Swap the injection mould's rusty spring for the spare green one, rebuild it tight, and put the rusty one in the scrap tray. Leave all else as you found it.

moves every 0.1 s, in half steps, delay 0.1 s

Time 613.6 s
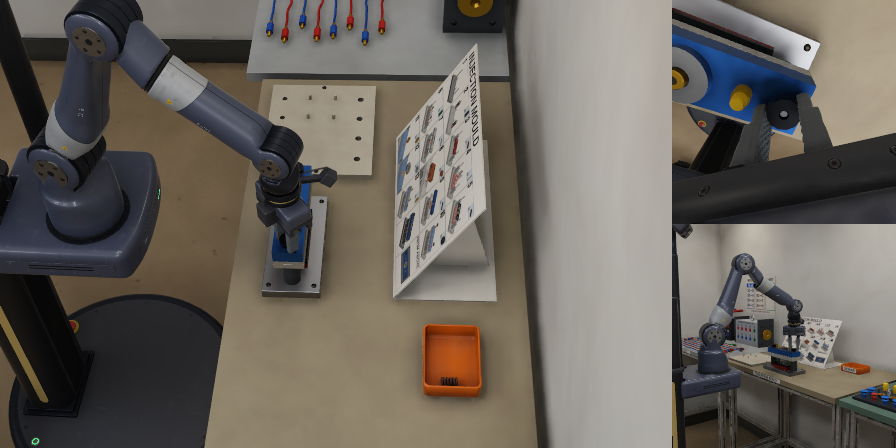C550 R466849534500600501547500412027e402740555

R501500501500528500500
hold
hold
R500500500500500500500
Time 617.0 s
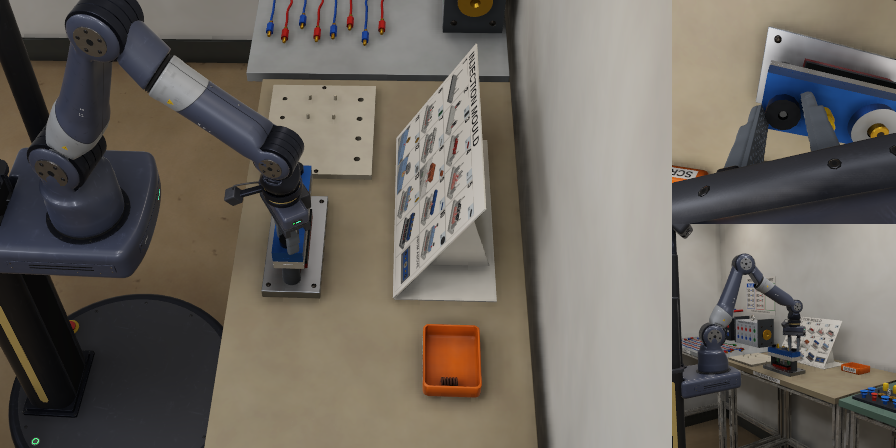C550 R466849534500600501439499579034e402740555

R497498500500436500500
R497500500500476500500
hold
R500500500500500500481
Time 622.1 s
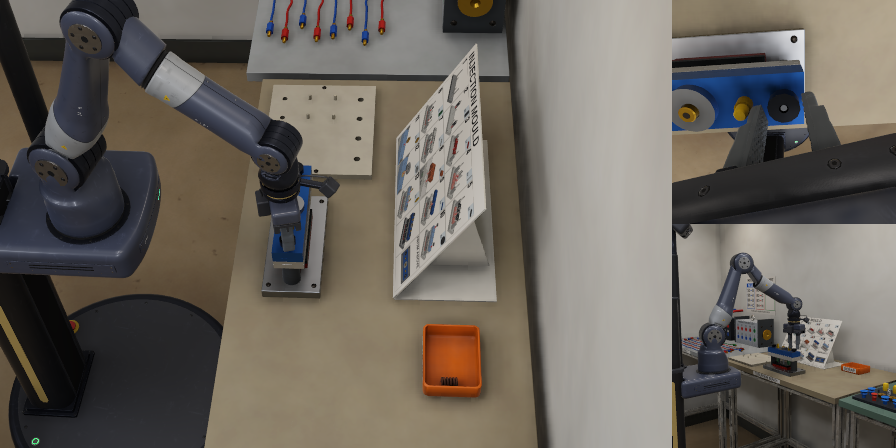C550 R466845534500600500517500401035e400739556

R483414508
R462420515
R442436525500500500540
R426456532500500500540
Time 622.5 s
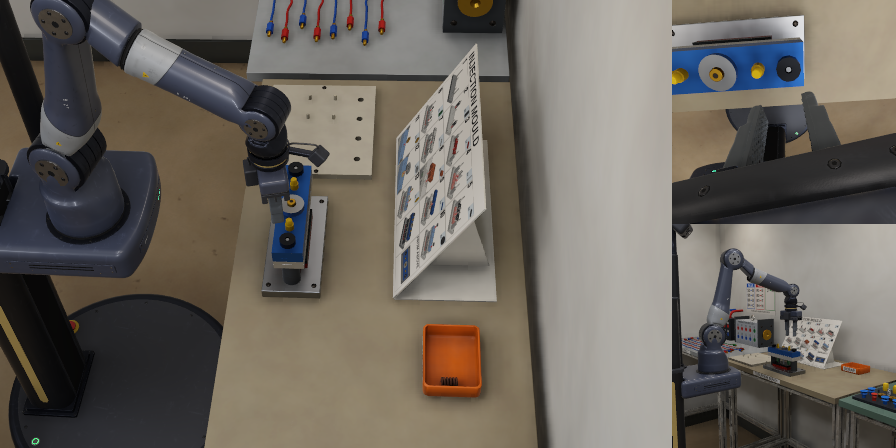C550 R460828537500600500516500401035e390735560

R418470534500500500540
R416474536501500501540
R426480532501500501540
R441486524500500500540
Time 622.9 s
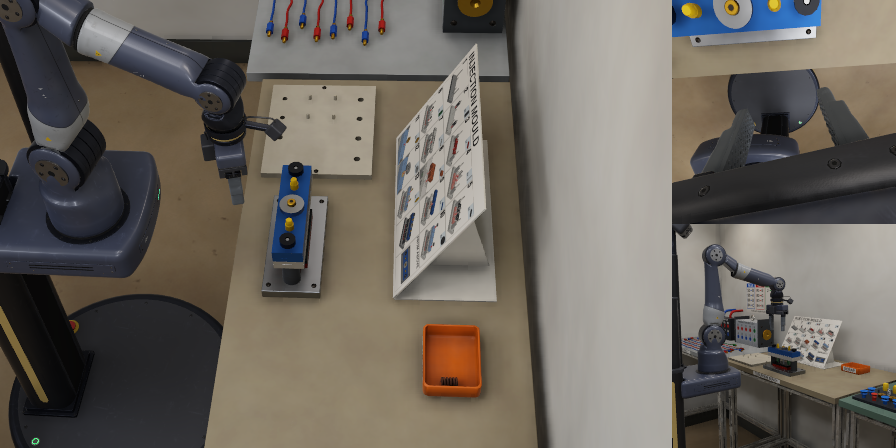C550 R443821544501600500516500401066e370731567

R461490516500500500539
R484496506
hold
hold
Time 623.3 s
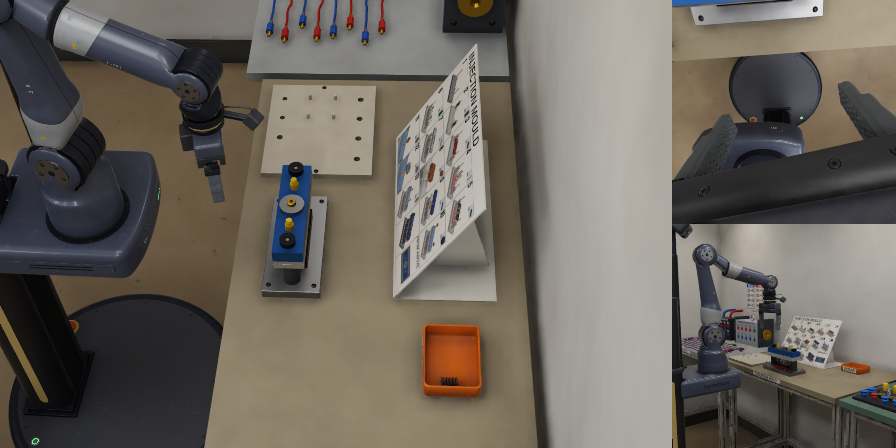C550 R436819547501600500516500401107e360731570

hold
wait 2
R501498499
hold
hold
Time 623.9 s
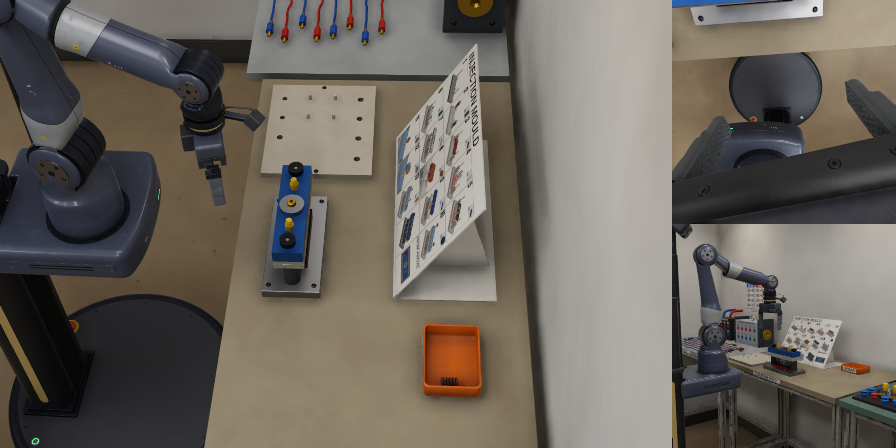C550 R436819547501600500516500401110e360731570

R500500500
hold
hold
hold
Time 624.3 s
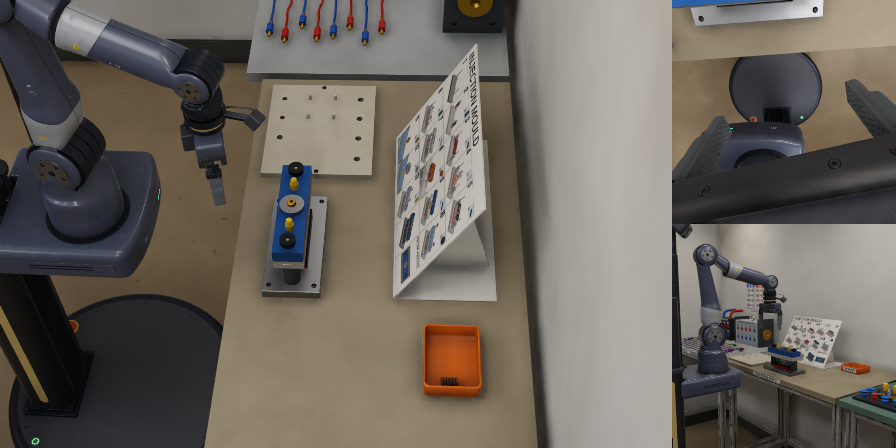C550 R436819547501600500516500401110e361731570

hold
hold
hold
hold
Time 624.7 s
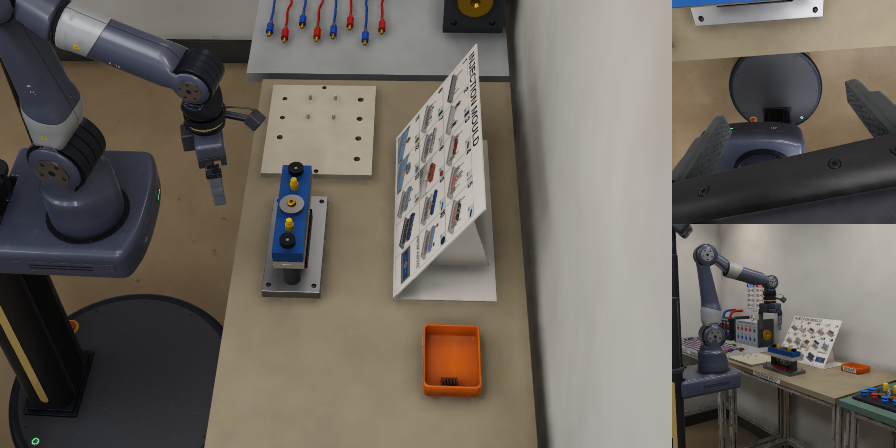C550 R436819547501600500516500401110e361731570

done
